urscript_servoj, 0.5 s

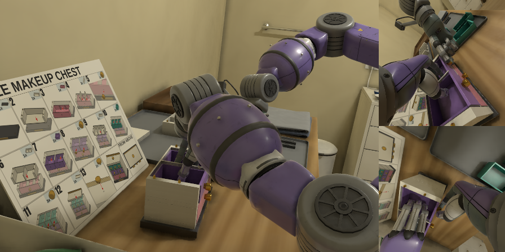R joints 138 37 -125 103 114 -29 147, 547 -5 87, 19 93 -30, 2 -31 -95, 2, tips 15 34 124, 16 58 125, 7 44 66, -10 42 57. L joints 94 28 -52 83 81 -73 -53, 600 41 86, 26 -3 -96, 1 100 -3, 30, tips 15 -24 124, 21 -69 125, 4 -69 125, -13 -70 122. Torso joints 333. Base. Camera 419 728 426, 24 -92 -32, -95 -28 9
servoj([2.4139, 0.6456, -2.1783, 1.7937, 1.9813, -0.5080, 2.5659]) # right
rq_move(250) # right
set_thumb([0.015, 0.034, 0.124]) # right
set_index([0.016, 0.058, 0.125]) # right
set_middle([0.007, 0.044, 0.066]) # right
set_ring([-0.010, 0.042, 0.057]) # right
servoj([1.6459, 0.4858, -0.9009, 1.4549, 1.4110, -1.2677, -0.9305]) # left
rq_move(176) # left
set_thumb([0.015, -0.024, 0.124]) # left
set_index([0.021, -0.069, 0.125]) # left
set_middle([0.004, -0.069, 0.125]) # left
set_ring([-0.013, -0.070, 0.122]) # left
set_torso([0.333])
set_base([0.000, 0.000, 0.0000])

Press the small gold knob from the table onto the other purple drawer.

servoj([2.4235, 0.6441, -2.1917, 1.8040, 1.9824, -0.4975, 2.5716]) # right
rq_move(255) # right
set_thumb([0.017, 0.049, 0.119]) # right
set_index([0.018, 0.044, 0.120]) # right
set_middle([0.007, 0.045, 0.063]) # right
servoj([1.6376, 0.4829, -0.9157, 1.4394, 1.3942, -1.2667, -0.9406]) # left
rq_move(174) # left
set_thumb([0.015, -0.023, 0.125]) # left
set_index([0.021, -0.069, 0.126]) # left
set_base([0.000, 0.000, -0.0002])
